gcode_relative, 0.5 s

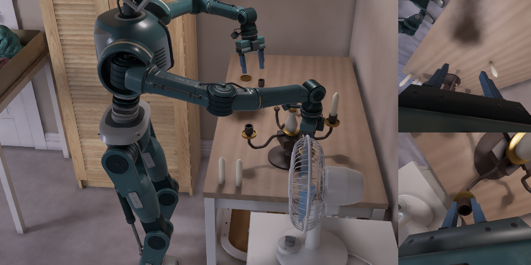R 625 -205 977, 0 1 -100, 27 96 1, 29. L 451 254 1043, 13 -22 -97, 85 53 0, 72. Base. Camera 399 -1610 1940, -8 84 -54, 100 7 -3

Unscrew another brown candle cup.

T1 G91 G1 X-0.7 Y-0.3 Z0.1 A0.3 B-0.1 C19.0 S26.2
